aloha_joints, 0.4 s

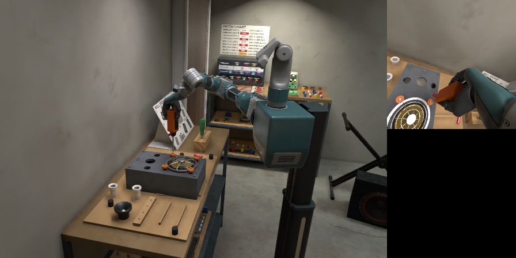R joints 98 72 -73 129 70 -108 87, 441 -283 334, 0 2 -100, 78 -62 -2, 36, tips 15 21 124, 20 72 125, 4 72 125, -13 72 122, -28 69 109. Torso joints 760. Base. Camera 469 1100 836, -9 -92 -37, -100 8 2
[1.710, 1.265, -1.281, 2.259, 1.217, -1.880, 1.517, 0.38, 0.015, 0.021, 0.124, 0.020, 0.072, 0.125, 0.004, 0.072, 0.125, -0.013, 0.072, 0.122, -0.028, 0.069, 0.109, 0.760, 0.000, 0.000, 0.000]

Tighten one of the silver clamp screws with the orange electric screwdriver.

[1.705, 1.266, -1.284, 2.259, 1.211, -1.875, 1.516, 0.22, 0.016, 0.054, 0.113, 0.020, 0.055, 0.120, 0.004, 0.063, 0.122, -0.013, 0.065, 0.120, -0.027, 0.069, 0.109, 0.760, 0.000, 0.000, 0.000]
